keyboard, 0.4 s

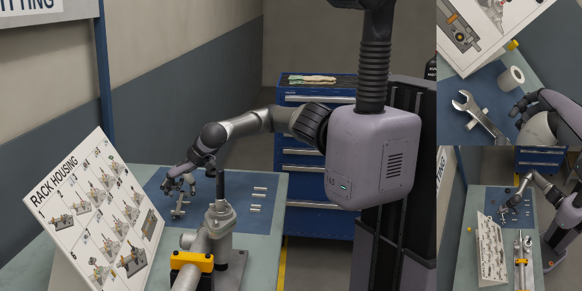R -112 536 1165, 0 100 -1, -100 0 7, 17, tips 14 18 91, 14 60 92, 5 37 62, -8 34 55. Base. Camera 572, 0 31 95, 100 1 0

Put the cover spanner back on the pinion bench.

> z7 thumb 1 -5 6 index 0 8 8 middle -1 1 10
